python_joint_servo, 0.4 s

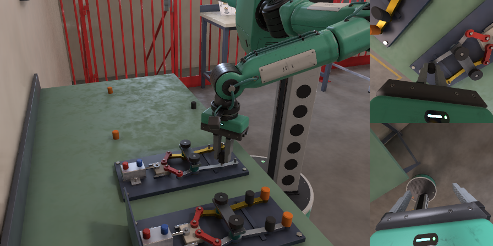R joints 94 64 -67 119 -74 112 -116, 456 -321 1144, -1 0 -100, -9 -100 0, 110. L joints 64 108 -82 105 93 -72 -128, 331 673 914, 0 0 -100, 81 -58 0, 19. Torso joints 628. Base. Camera 471 1393 1397, -5 -88 -47, -100 6 0
right.servo_j([1.638, 1.122, -1.166, 2.083, -1.299, 1.957, -2.030])
right.gripper.move(0.110)
left.servo_j([1.121, 1.884, -1.428, 1.838, 1.630, -1.258, -2.241])
left.gripper.move(0.019)
torso.move(0.628)
base.move(0.000, 0.000, 0.000)

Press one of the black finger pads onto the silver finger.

right.servo_j([1.638, 1.120, -1.166, 2.082, -1.299, 1.957, -2.029])
left.servo_j([1.115, 1.878, -1.439, 1.833, 1.626, -1.240, -2.240])
left.gripper.move(0.000)
